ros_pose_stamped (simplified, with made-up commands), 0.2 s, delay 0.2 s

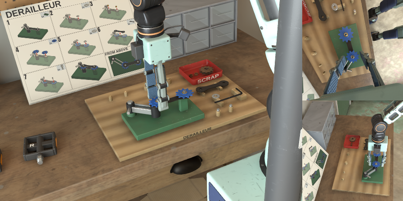R 439 118 979, 0 0 -100, -100 0 0, 57. Base. Camera -425 452 1555, 79 -29 -53, -40 -91 -9
pose: {position: {x: 0.4385, y: 0.1176, z: 0.9786}, orientation: {x: -0.709, y: 0.706, z: 0.000, w: 0.001}}
gripper: {position: 0.0571}
base: {forward: 0.0000, left: 0.0000, turn_left: 0.000}

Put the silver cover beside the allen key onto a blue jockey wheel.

pose: {position: {x: 0.4385, y: 0.1176, z: 0.9846}, orientation: {x: -0.709, y: 0.706, z: 0.000, w: 0.001}}
gripper: {position: 0.0564}
base: {forward: 0.0000, left: -0.0001, turn_left: 0.000}
